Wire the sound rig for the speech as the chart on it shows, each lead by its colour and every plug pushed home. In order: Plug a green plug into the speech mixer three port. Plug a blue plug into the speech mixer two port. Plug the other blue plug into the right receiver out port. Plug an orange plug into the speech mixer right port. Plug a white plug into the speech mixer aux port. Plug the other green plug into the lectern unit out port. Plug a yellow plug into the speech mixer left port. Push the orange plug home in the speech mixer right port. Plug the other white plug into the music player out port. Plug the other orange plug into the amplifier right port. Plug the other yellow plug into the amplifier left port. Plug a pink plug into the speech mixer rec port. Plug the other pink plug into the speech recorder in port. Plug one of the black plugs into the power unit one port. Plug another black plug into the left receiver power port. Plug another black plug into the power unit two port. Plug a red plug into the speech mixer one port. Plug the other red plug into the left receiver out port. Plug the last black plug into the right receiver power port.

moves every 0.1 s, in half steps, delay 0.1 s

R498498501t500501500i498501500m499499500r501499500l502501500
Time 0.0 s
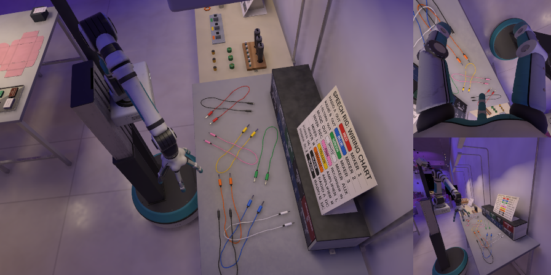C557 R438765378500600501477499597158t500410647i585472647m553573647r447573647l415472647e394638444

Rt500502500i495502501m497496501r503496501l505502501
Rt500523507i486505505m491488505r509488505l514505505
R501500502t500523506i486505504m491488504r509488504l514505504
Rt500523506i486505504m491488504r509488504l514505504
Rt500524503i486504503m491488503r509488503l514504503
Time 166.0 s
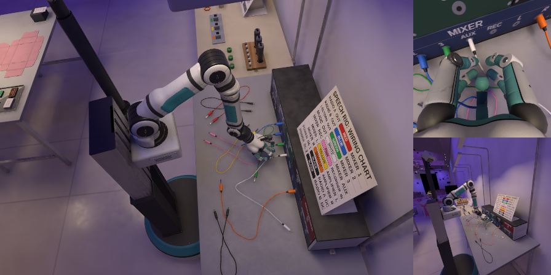C557 R538824425560577476421552468027t500475647i524492647m511515647r512483593l483495647e483676434

R489496500502554504500
R488498498502556504500
R490498498502556504500
R492498497502558504500
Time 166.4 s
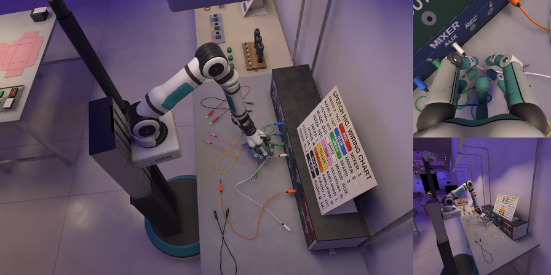C557 R535824424543578455414550504027t500475647i524492647m511515647r512483593l483495647e481677442

R492496497503560503500
R490498496503562503500
R489500494503564503500
R490500491505566502500
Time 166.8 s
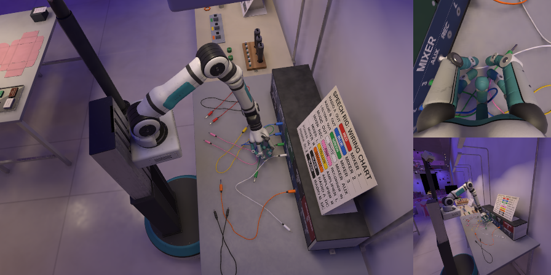C557 R533824423521580444422548540027t500475647i524492647m511515647r512483593l483495647e482680443

R490502491505566502500
R487502490504564500500
R483502490504558500500
R477502486504542500500
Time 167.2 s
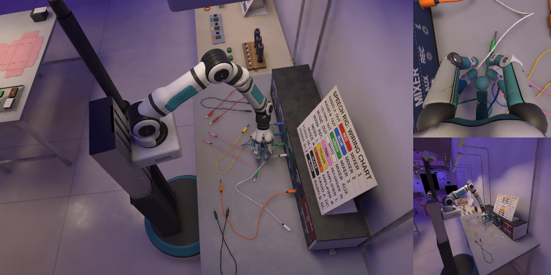C557 R529824421489582444454546576027t500475647i524492647m511515647r512483593l483495647e486685440

R473504483502522499500
R479502487500508500500
hold
hold
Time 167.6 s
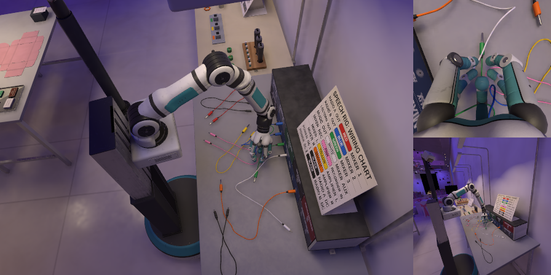C557 R525825419484583446462545581027t500475647i524492647m511515647r512483593l483495647e486685438

R499500498500500500500
R498500496
R495502483498500501500
R489506463494500502500
R482514440492502501500
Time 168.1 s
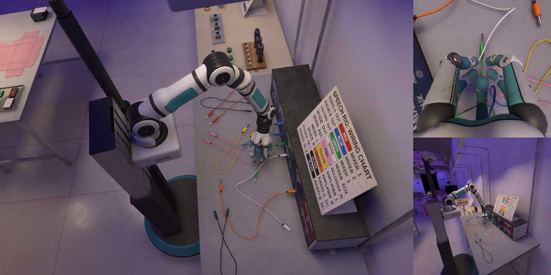C557 R525826417483582445462546580027t500475647i524492647m511515647r512483593l483495647e487686437

R477520423492502501500
R476522421494500502500
R478524427494500502500
R483526444492500501500
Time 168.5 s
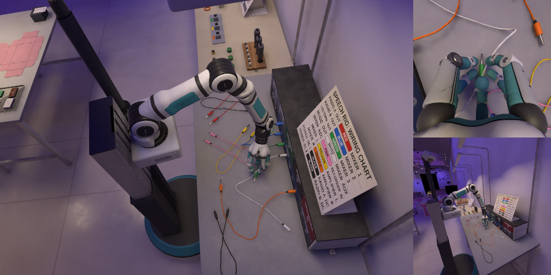C557 R520830401481579441462549578027t500475647i524492647m511515647r512483593l483495647e490689429

R487528464492500501500
R493528483494500500500
R498524494494500500500
R497520499
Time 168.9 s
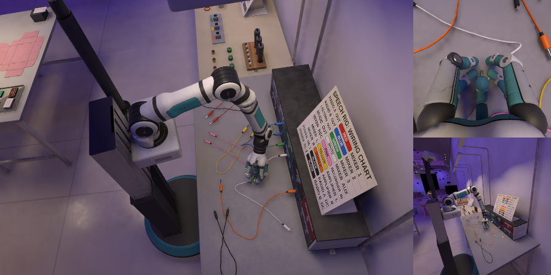C557 R518837394480575437461553576026t500475647i524492647m511515647r512483593l483495647e493696428

R499516498
R499510498500500500500
R501506502
R502506516l499500500
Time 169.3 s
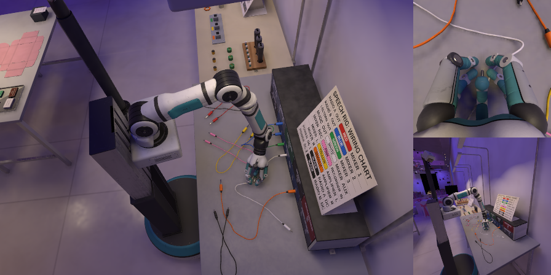C557 R518839394480574436461554575026t500475647i524492647m511513646r512483593l483494647e493698428

R507504532l498501500
R509504537r500500501l496502500
R509504537l495503501
R513502540l493505502
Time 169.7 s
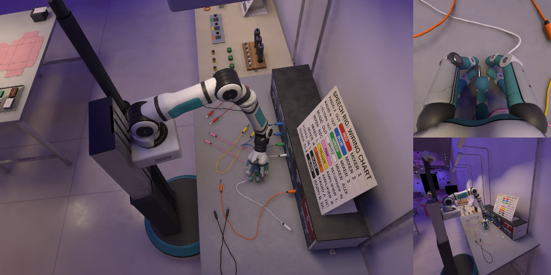C557 R520840401480574436461554575026t500475647i524492647m513511645r512483592l484493645e493701433

R512500538l491506503
R506502519l491507503
R498506501l492508503
R498506494
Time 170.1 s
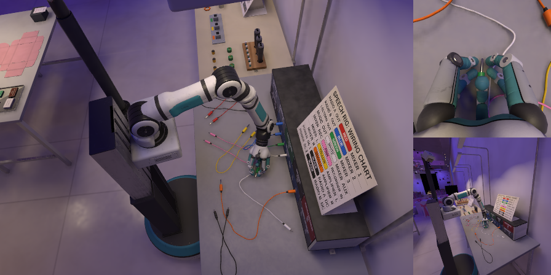C557 R522840407480574436461554574026t500475647i524492647m512512646r512483593l484494645e492702436

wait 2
Rl490507503
Rl489506504
R494498496l488506504
R495484498504500498500l487506504
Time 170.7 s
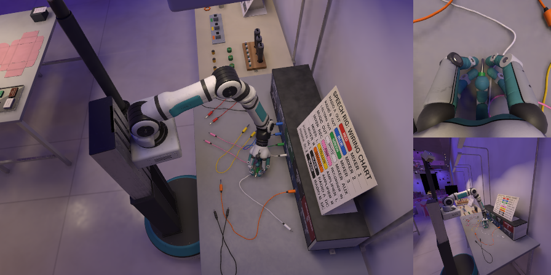C557 R522840407480574436461554575026t500475647i524492647m513512646r512483593l484495646e492701436

R502464510508500499500l487504503
R507446523514500496500l492500502
R509444537516500496500l504495499
R513454547516500496500l509495498
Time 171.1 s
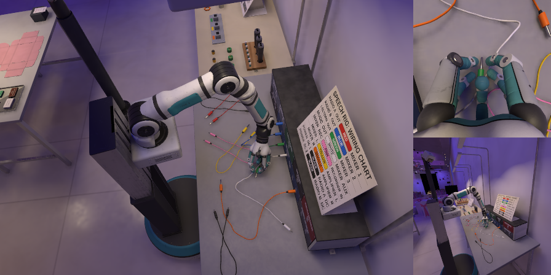C557 R523831410482579441462549578027t500475647i524492647m511515646r512483593l472499650e489690436

R513468540510500498500l510497497
R509480527506502500500
R504490514
hold
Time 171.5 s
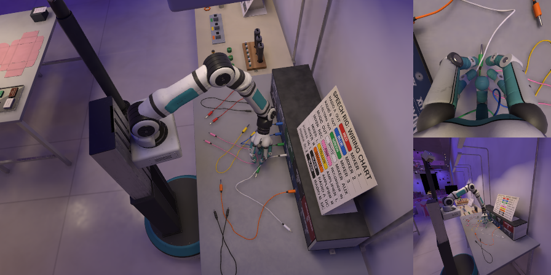C557 R526825419483583447463545582027t500475647i524492647m511515646r512483593l481495647e487685438

R499498498
hold
hold
hold
Rm501502500l499499500
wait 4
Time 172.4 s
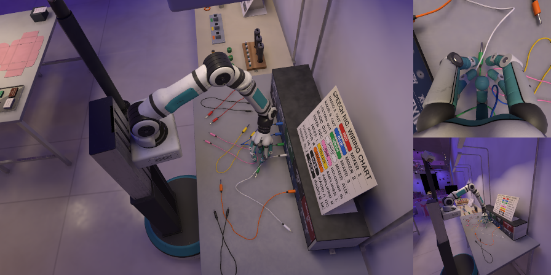C557 R526825419483583447463544582028t500475647i524492647m512517646r512483593l481494647e487685438

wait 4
R497522482494504502500
R494544466490508502500
R493548468488512503500
R496542480489512505500
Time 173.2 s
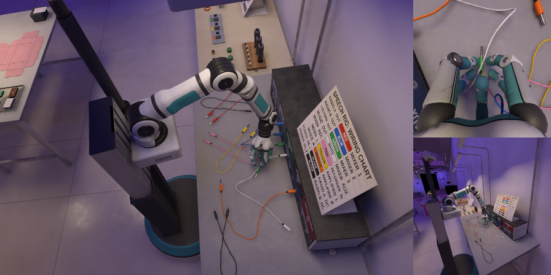C557 R525832414478579443467549581028t500475647i524492647m512517646r512483593l481494647e490694437

R499536492489510505500
R499528498488510503500
R500520500
R499514498
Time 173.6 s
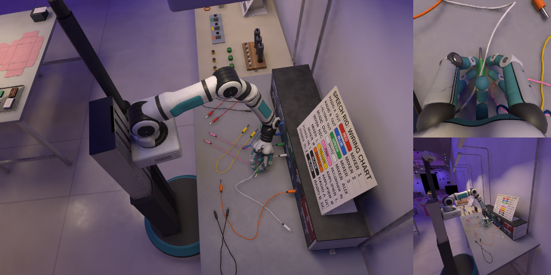C557 R525839413472574439471554579028t500475647i524492647m512516646r512483593l481494647e493705438

R497508499l499500500
R497508497m499502501l497501501
Rm498505502l494503502
Rm497508503l492505503
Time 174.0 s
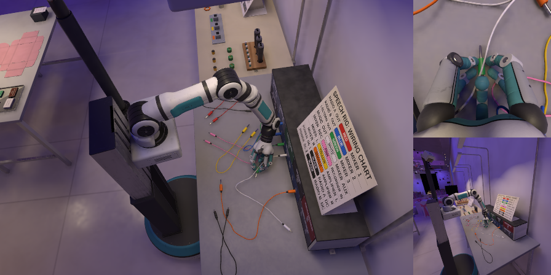C557 R525840413472574439471554579027t500475647i524492647m513513646r512483593l483492646e493706438

Rm495510503l489507503
Rm495511503l488507504
Rm490499500l504509500
Rm490493494l507507497
Rm489493493
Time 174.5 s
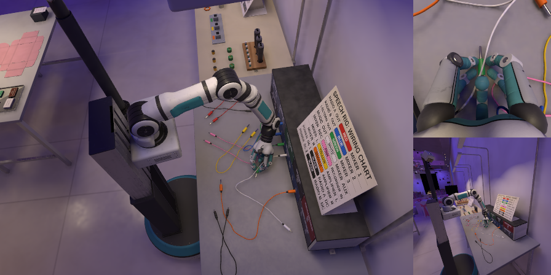C557 R525840413472574439471554579026t500475647i524492647m510513646r512483593l484493646e493706438

R497506497m494498496l500504499
Rl497505501
Rm494499498l496506502
Rl495506502
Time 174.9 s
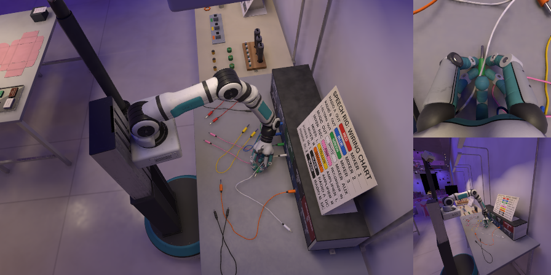C557 R525840413472574439471554579023t500475647i524492647m508510643r512483593l487493645e493706438

Rl494505502
Rl493505503
Rl492505503
Rm496499498
Rl491505503
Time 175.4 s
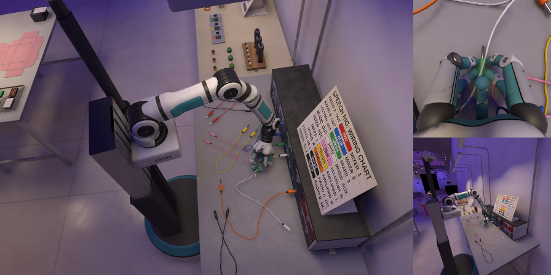C557 R525840413472574439471554579023t500475647i524492647m507510643r512483593l486493645e493706438

Rm496499499l491504504
Rm497499499l490504504
Rl489504504
R498500496m498500499
R498496494m499500500l488503505
R492490497m499500500
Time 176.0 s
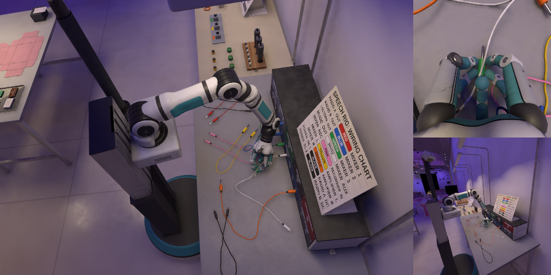C557 R525840413472574439471554579023t500475647i524492647m507511644r512483593l485493645e493706438

R484488498l489502504
R468490501501498502500m490492492l507505496
R451494501501494502500l510505496
R442498502500492500500l510505496
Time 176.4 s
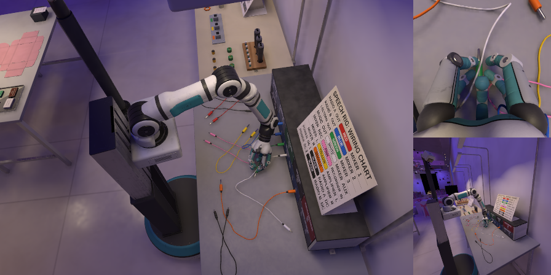C557 R520838414472574439470554579020t500475647i524492647m502508641r512483593l480497648e491701439

R443502504500492500500m494495495l506505498
R454506504l505507498
R466512501500498500500m495498497l504507498
R482512499m499501500l500503500
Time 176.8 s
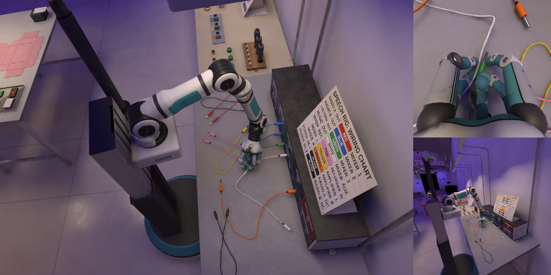C557 R509839415476574437467554577016t500475647i524492647m498502635r512483593l484498647e489698443

R490512498m500505503l499505500
Rm501506504l498506501
Rm501507504l495507501
Rm503508506l493507502
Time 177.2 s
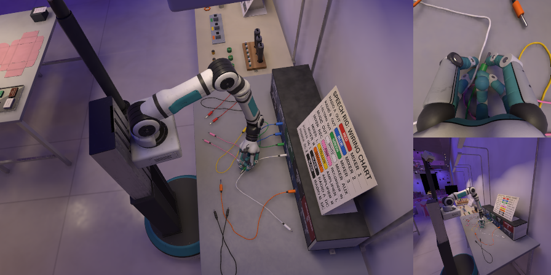C557 R508839415476574437467555577016t500475647i524492647m498499633r512483593l485495647e489698443

Rm503507506l491506503
Rm504507506l489506503
Rm505507506l487505504
Rm504508506l494501501
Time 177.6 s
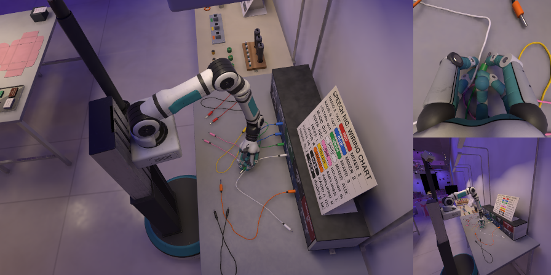C557 R508839415476574437467555577015t500475647i524492647m500499634r512483593l484495648e489698443

Rm503508503l492501501
Rm501509503l492501501
Rm500510504l491501502
Rm500514507l490502503
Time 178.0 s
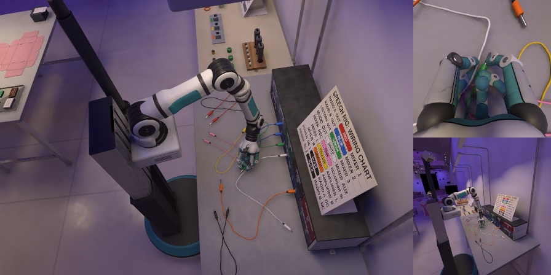C557 R508839415476574437466555577016t500475647i524492647m502500633r512483593l483494646e489698443

Rm499515507l492503503
Rl496505502
Rl499506501
Rm500514507l502506500
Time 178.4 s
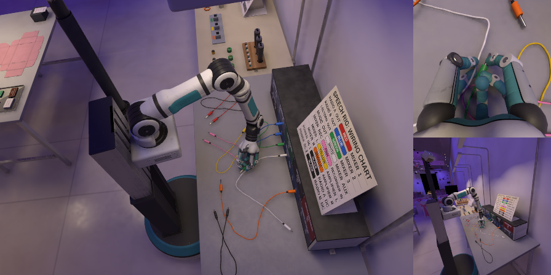C557 R508839415476574437466555577016t500475647i524492647m502502633r512483593l482494646e489698443

Rm500515507l504506500
hold
Rl501504501
Rl498502501
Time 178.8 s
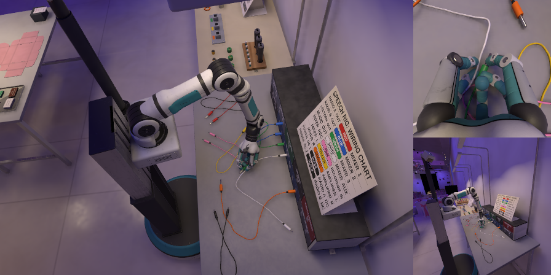C557 R508839415476574437466554577018t500475647i524492647m503504633r512483593l486496647e489698443

Rm500515507l494500502
Rl491499502
Rl493499501
R498506496l493499501
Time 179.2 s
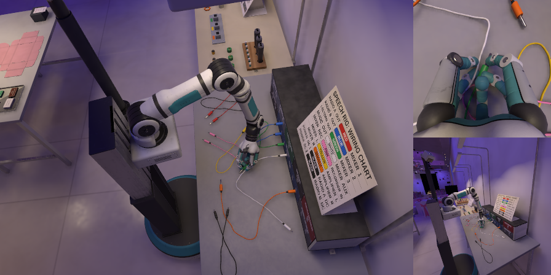C557 R508839415476574437466554577018t500475647i524492647m503505632r512483593l485495647e489698443

R500494496m500514507l492498501
R501482497m500514507l491498502
R503472501m502513506l498499501
R502468506m506510506l503500500
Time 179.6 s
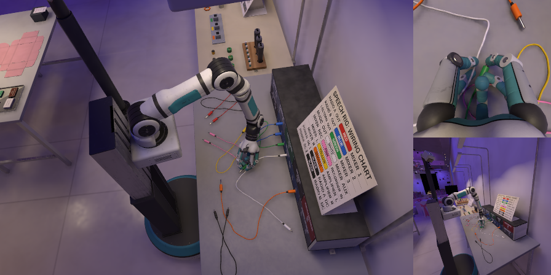C557 R508837415476574437466554577025t500475647i524492647m503515638r512483593l477493648e488695443

R505470511m508502505l505501499
R505478513m505496502
R504488509m502494501
R501496502m500495501
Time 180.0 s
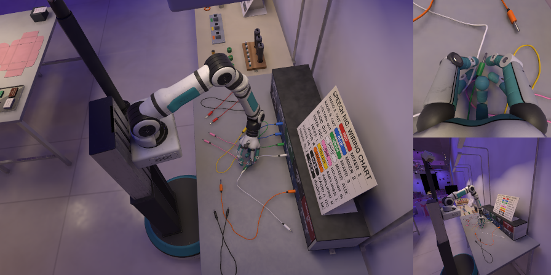C557 R509831418476574437466554577029t500475647i524492647m510518643r512483593l481494648e487691444

Rl500500499
Rm500499502
Rm501501502
Rm502501502l498499500
Rm501501502l494498499
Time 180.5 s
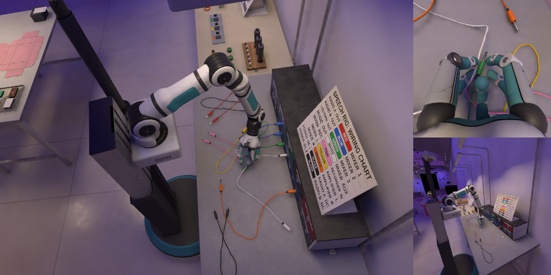C557 R509831418476574437466554577027t500475647i524492647m511515645r512483593l481494647e487691444

hold
Rl494498499
Rl492497501
Rl491497501
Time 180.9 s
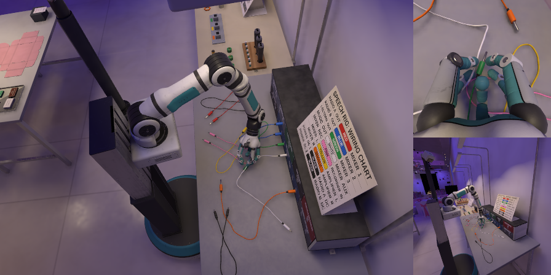C557 R509831418476574437466554577028t500475647i524492647m512516647r512483593l476492646e487691444

Rl491497501
Rl491497501
Rl490497501
Rl490497501
